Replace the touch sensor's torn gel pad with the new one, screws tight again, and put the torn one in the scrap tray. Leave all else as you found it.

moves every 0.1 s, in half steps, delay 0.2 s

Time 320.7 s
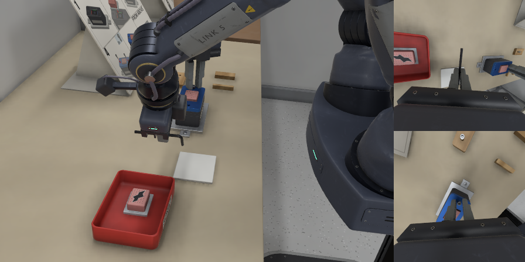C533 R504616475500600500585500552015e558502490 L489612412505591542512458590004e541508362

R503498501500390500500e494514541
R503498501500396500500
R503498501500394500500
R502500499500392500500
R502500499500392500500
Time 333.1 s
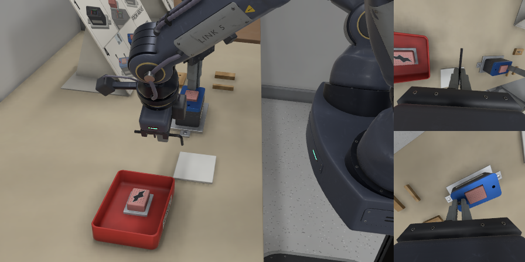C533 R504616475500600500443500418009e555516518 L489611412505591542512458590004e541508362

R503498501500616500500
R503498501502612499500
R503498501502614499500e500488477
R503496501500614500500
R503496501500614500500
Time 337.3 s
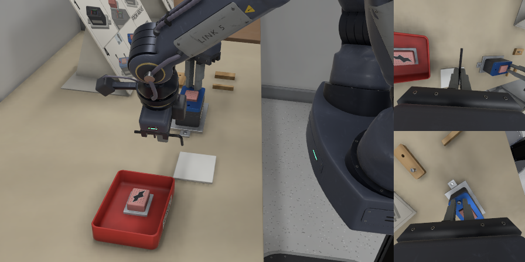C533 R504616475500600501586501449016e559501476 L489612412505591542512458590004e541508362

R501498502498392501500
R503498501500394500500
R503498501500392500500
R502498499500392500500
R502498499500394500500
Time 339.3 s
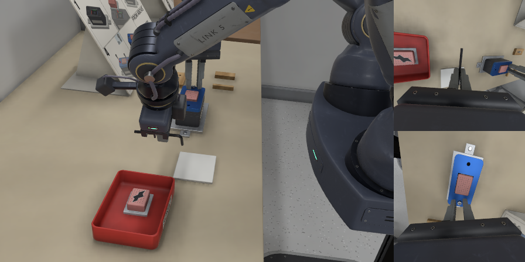C533 R504616475501600501403501475016e555511511 L489611412505591542512458590004e541508362

R504500500500392500500e494524529
R503500498501392502500
R502498499500394500500
R502498499500392500500
R500498500500402500500
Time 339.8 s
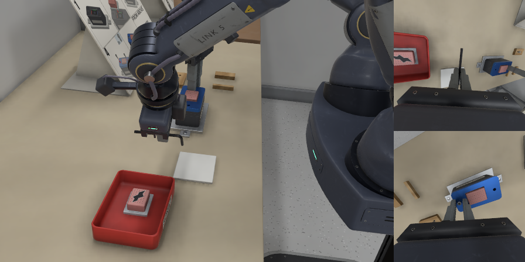C533 R504616475500600501467501406016e554516518 L489612412505591542512458590004e541508362

R500498500500438500500
R502498499500476500500
R502500499
hold
R503500501498500501500
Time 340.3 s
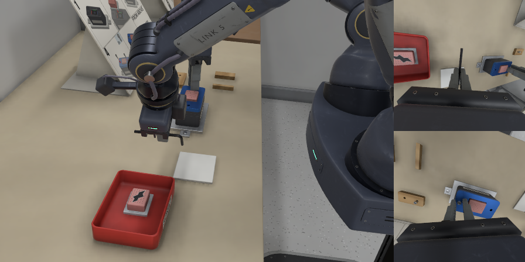C533 R504616475500600501524501403016e554520522 L489611412505591542512458590004e541508362

hold
R503500501
hold
R503500501500500500495
hold
R503500501500500500495
hold
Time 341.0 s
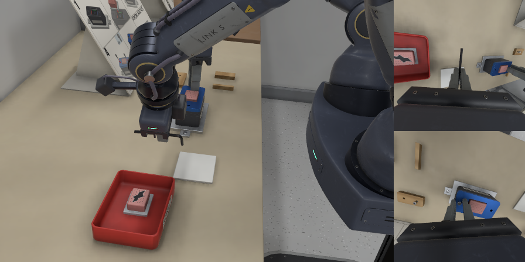C533 R504616475500600500524500403016e554520523 L489611412505591542512458590004e541508362

R502498499500500500497
R502498499
hold
hold
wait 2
R503498501500524500500
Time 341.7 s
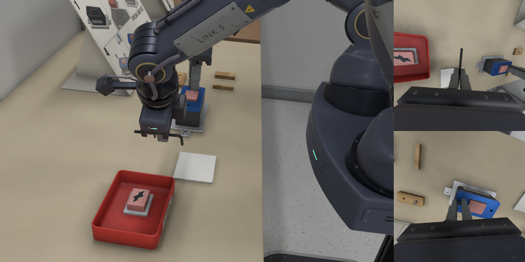C533 R504616475500600500524500403009e554520523 L489611412505591542512458590004e541508362

R503500501500568500497
R503500501500602500500
R501500502500612500500
R501500502500614500500
R501500502500614500500e500484477
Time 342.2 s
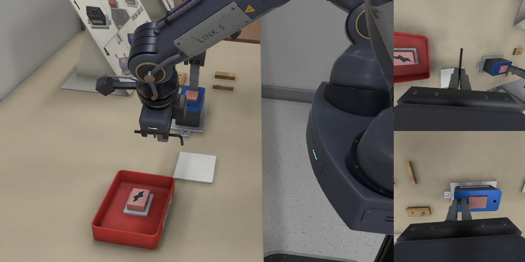C533 R504616475500600500481500402009e554517520 L489611412505591542512458590004e541508362

R501500502500614500500
R501500502502614499500
R501500502502616499500
R501500502500614500500
R503500501501614502500
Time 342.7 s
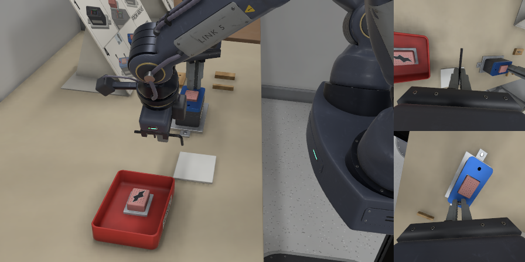C533 R504616475500600500406500467009e555512513 L489611412505591542512458590004e541508362

R503500501502614499500
R503500501502616499500
R503500501500616500500
R503498501500590500506
R503498501500546500500
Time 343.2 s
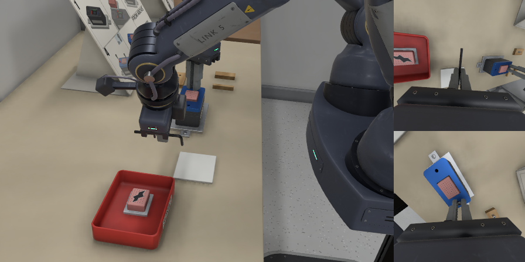C533 R504616475500600500424500565009e556507505 L489612412505591542512458590004e541508362

hold
hold
hold
hold
hold
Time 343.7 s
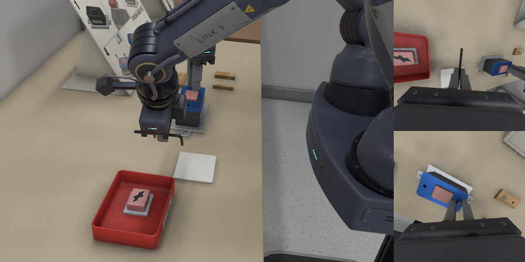C533 R504616475500600500457500590015e557506502 L489611412505591542512458590004e541508362

hold
R503486501500496500500
R501472502500492500500
R499472510500484500500
R498482517500476500503
R494490525500468500500
R493494527500464500500
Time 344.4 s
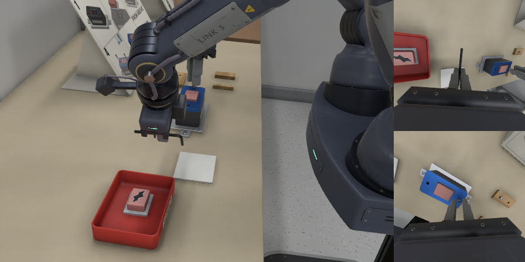C533 R504612476500600500451500587015e559505503 L489611412505591542512458590004e541508362

R492498530500464500500
R492498530501464502500e500512528
R492500530500464500500e499514526
R492500530500462500500
R491500528500462500500
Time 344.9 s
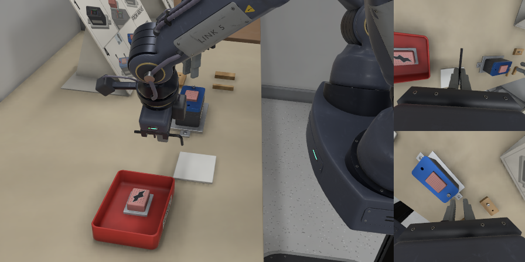C533 R501611483500600500426500568018e560506509 L489612412505591542512458590004e541508362

R494500529500464500500
R494500529500464500500
R492498530499462503500
R494498529500464500500
R495498531500462500500
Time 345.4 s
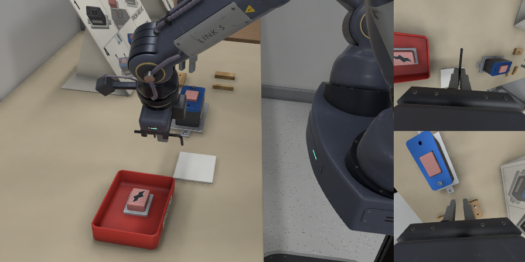C533 R499611491500600500408500538018e560509514 L489611412505591542512458590004e541508362

R494500529500462500500
R491500528500464500500
R491502528500464500500
R493502527501464502500
R495504526501462502500
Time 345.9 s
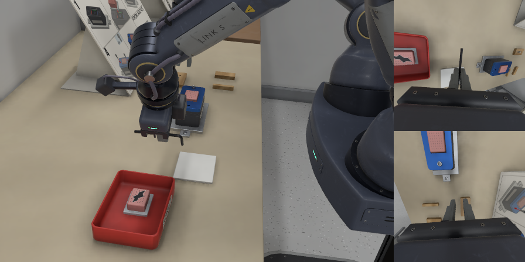C533 R497611499500600500400500505018e561511519 L489611412505591542512458590004e541508362

R494508522500464500500
R495512519500464500500
R494516517500462500500
R495522512500462500500
R497526511500464500500
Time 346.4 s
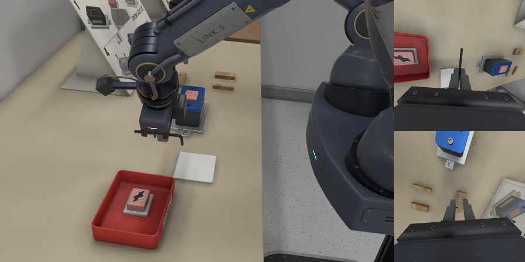C533 R494613505500600500404500471018e560515523 L489611412505591542512458590004e541508362

R498526508501468502500
R500528504500474500500
R501524502500482500500
R500520500498486501500
R502510499
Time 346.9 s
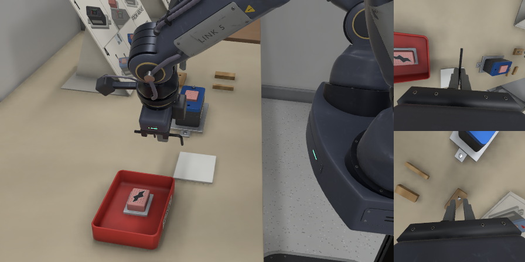C533 R493620508500600500418500443018e557520526 L489611412505591542512458590004e541508362

hold
hold
hold
R503500501
R501502502
R501506502503500501500
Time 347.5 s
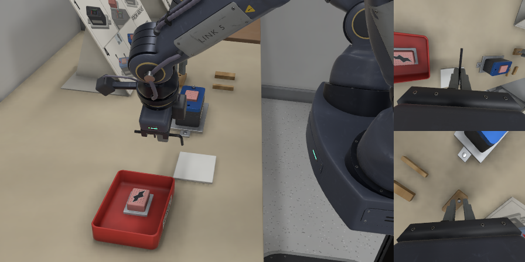C533 R493623508500600499421500438018e556522527 L489611412505591542512458590004e541508362

R503510501503500501497
R504512500
R503512501500502500500
R503508501
R503504501
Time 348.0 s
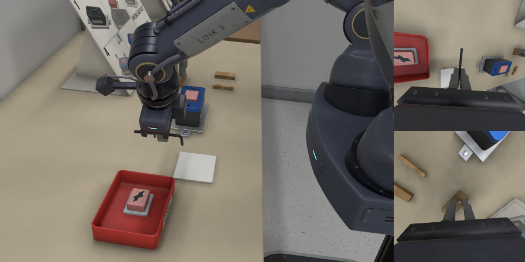C533 R493626509500600500421500439018e556522527 L489611412505591542512458590004e541508362

hold
R502500499
hold
hold
hold
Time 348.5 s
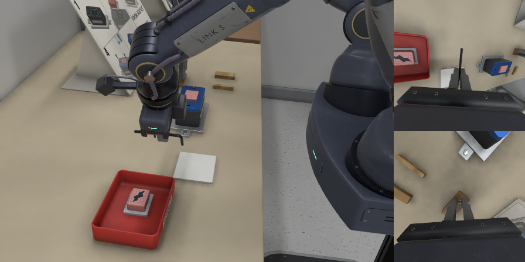C533 R493627509500600500421500439015e555523527 L489611412505591542512458590004e541508362

hold
hold
R502498499500500500495
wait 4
R501498502500500500497
hold
hold
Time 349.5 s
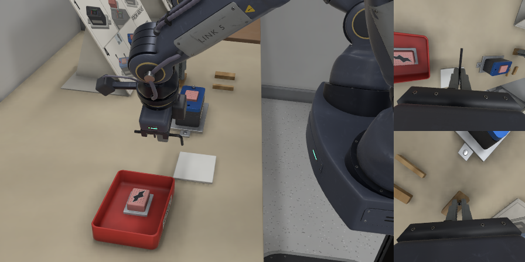C533 R493627509500600500421500439010e555523527 L489611412505591542512458590004e541508362

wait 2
R502496499
R502490499
R502486499
R503480501
R501464502500492500500
R502448499500484500500
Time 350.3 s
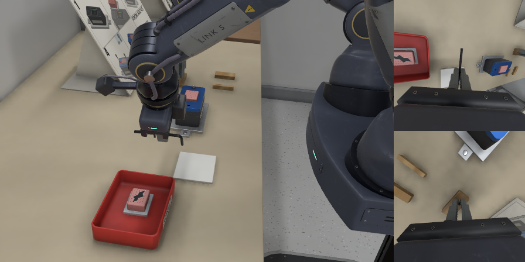C533 R493625509500600500421500439009e556522527 L489611412505591542512458590004e541508362

R504440484500474500500
R505442465500466500500
R506458448500464500500
R509472437500464500500
R512480430500464500500
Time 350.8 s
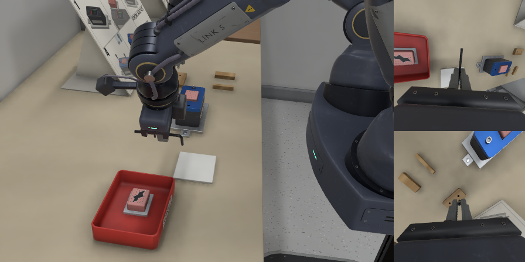C533 R494613506500600500433500426009e560517526 L489611412505591542512458590004e541508362

R515484431500464500500
R514486434500464500500e488502491
R510490438500464500500
R510496443498464501500
R510500443498462501500
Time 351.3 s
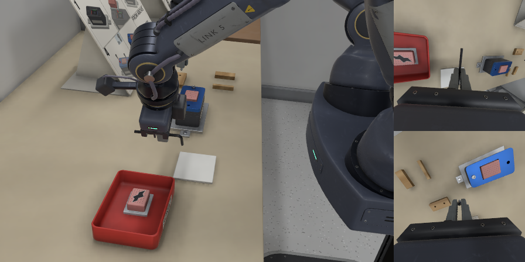C533 R496608488500600501461500408009e559515522 L489611412505591542512458590004e541508362

R511498445500464500500
R511498445500466500500
R511498445500464500500
R510500443500464500500
R510500443500464500500
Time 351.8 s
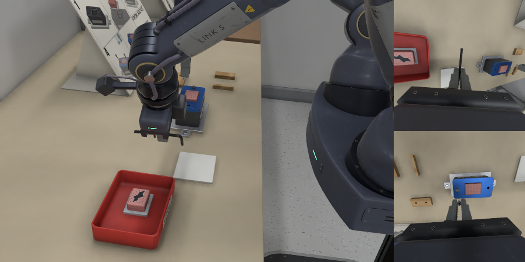C533 R498607473499600500493500400009e554516519 L489612412505591542512458590004e541508362

R512500446500464500500
R512502449500464500500
R509506455498466501500
R504514467498468501500
R503520485500474500500
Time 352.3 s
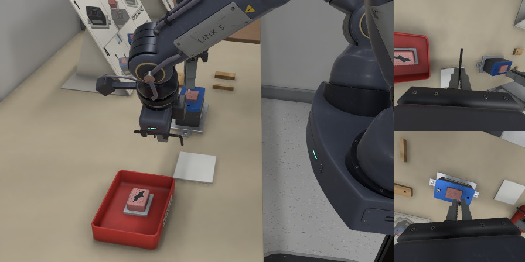C533 R501608459500600500526500404009e549518513 L489611412505591542512458590004e541508362

R501520495500480500500
R502512499500488500500
R503506501500494500500
hold
hold
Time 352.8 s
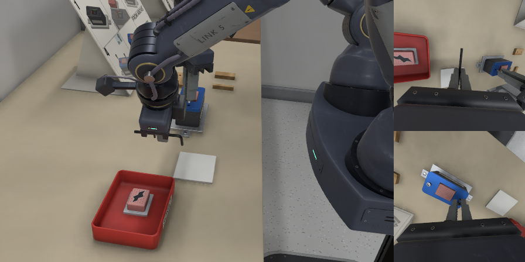C533 R501612454500600500547500412009e545522512 L489612412505591542512458590004e541508362

hold
R500500500500498500500
R499502498
hold
R502502499
hold
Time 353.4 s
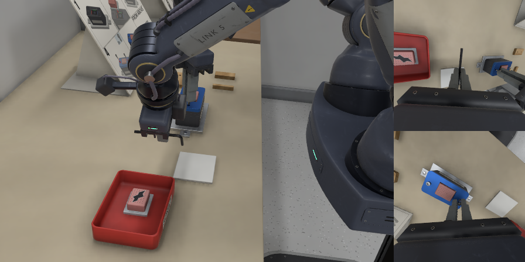C533 R501613454500600500548500413009e544522511 L489611412505591542512458590004e541508362

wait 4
R503500501
R503502501
hold
R500502500
hold
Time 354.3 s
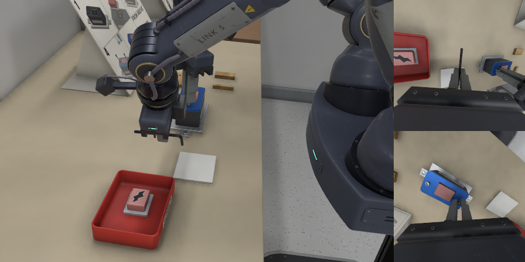C533 R501613454500600500548500412009e544523511 L489611412505591542512458590004e541508362

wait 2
R503500501
R503502501
R503504501
R503506501
R503506501
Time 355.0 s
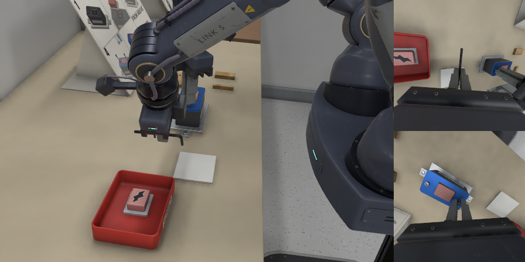C533 R501614454500600500548500412009e544523511 L489611412505591542512458590004e541508362

R502504499
hold
hold
R500500500500546500500
R500500500500592500500
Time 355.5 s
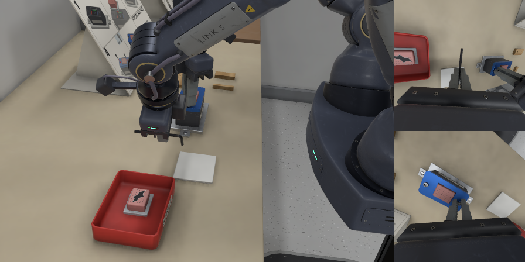C533 R501615454500600500548500412009e543524511 L489611412505591542512458590004e541508362

R500500500500612500500
R500500500500616500500
R500500500500614500500
R500500500500612500500e507482480
R500500500501616502500
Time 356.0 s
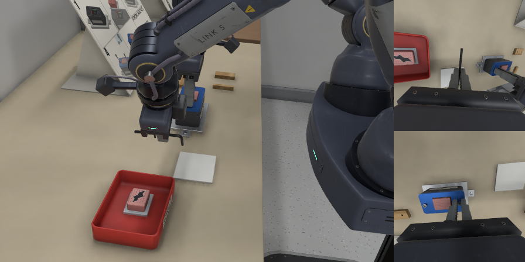C533 R501615454501600500476500403009e545519506 L489611412505591542512458590004e541508362

R501500502501616502500
R503500501500614500500
R503500501500614500500
R503500501500616500500
R503500501500614500500
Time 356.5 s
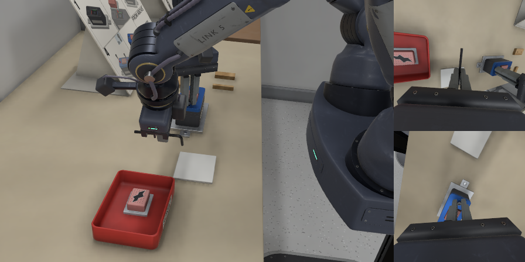C533 R501615453500600500405500470009e547513500 L489612412505591542512458590004e541508362

R503500501502612499500
R503500501502614499500
R503500501500614500500
R503500501500612500500
R503500501500614500500
